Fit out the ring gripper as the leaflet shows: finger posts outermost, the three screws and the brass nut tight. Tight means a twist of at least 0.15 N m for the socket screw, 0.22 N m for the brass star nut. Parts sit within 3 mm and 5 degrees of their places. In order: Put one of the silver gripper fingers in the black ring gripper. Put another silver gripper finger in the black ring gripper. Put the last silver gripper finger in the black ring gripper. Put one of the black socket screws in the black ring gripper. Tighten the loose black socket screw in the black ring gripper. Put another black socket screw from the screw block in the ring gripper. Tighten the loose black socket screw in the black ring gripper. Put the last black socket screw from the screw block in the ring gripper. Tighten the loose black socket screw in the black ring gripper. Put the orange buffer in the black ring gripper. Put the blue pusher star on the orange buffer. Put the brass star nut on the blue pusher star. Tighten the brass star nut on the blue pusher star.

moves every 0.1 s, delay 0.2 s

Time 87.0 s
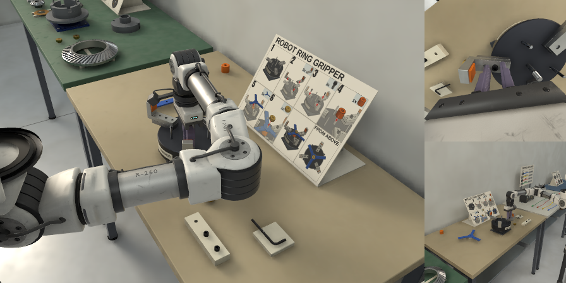C537 R482669475500600500447500585022e508615388

R500500500499437500500
R500500500499438500500
R500500500500438500500e500502500
R500500500500438499500
R500500500500438499500e500500500
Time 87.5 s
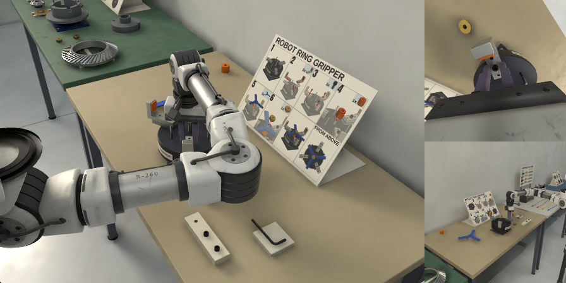C537 R482670475499600500401500489022e508617388

R499500500499438500500
R500500500499438500500e500499500
R500500500500437500500
R500500500500442499478e500501500
R500500500500463499500
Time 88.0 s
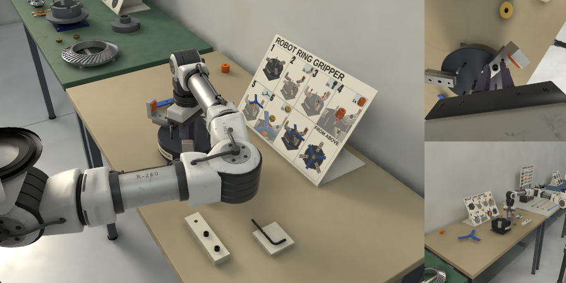C537 R482670475500600500456500410022e508617388

R500500500500485500500
hold
hold
hold
R500500500500504500500
